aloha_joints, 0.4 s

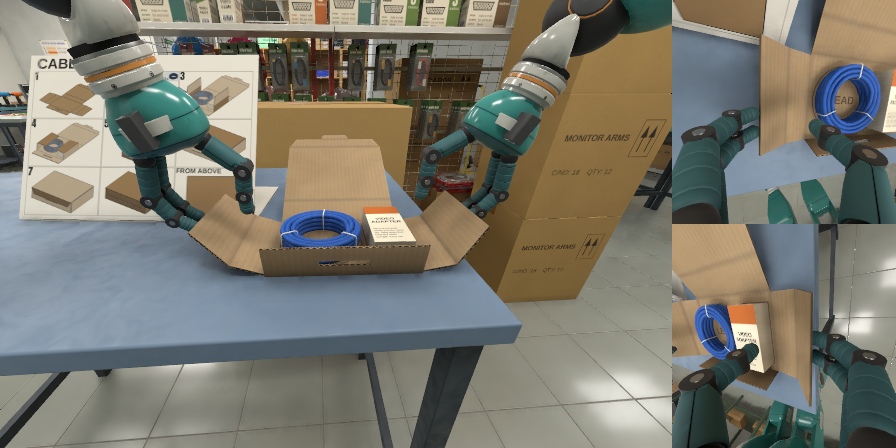R joints 69 94 -75 110 -71 48 -41, 442 -328 926, 23 37 -90, -36 -82 -44, 54, tips 0 -37 145, 12 35 147, -12 34 147. L joints 104 35 -96 81 -74 52 -49, 528 -29 932, 12 -31 -94, -38 -89 24, 55, tips 0 37 145, 12 -35 147, -12 -35 147. Torso joints 482. Base. Head -25 27. Camera 191 -38 1067, 81 -38 -46, -42 -91 0
[1.807, 0.615, -1.677, 1.411, -1.297, 0.909, -0.858, 0.43, 0.000, 0.037, 0.145, 0.012, -0.035, 0.147, -0.012, -0.035, 0.147, 1.213, 1.634, -1.315, 1.917, -1.236, 0.833, -0.720, 0.43, 0.000, -0.037, 0.145, 0.012, 0.035, 0.147, -0.012, 0.034, 0.147, 0.482, 0.000, 0.000, 0.000, -0.435, 0.473]

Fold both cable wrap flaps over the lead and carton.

[1.910, 0.708, -1.824, 1.733, -1.737, 0.638, -0.341, 0.43, 0.000, 0.037, 0.146, 0.012, -0.036, 0.147, -0.012, -0.035, 0.147, 1.194, 1.636, -1.312, 1.898, -1.213, 0.798, -0.753, 0.44, 0.000, -0.037, 0.145, 0.012, 0.035, 0.147, -0.012, 0.036, 0.146, 0.483, 0.000, 0.000, 0.000, -0.436, 0.473]
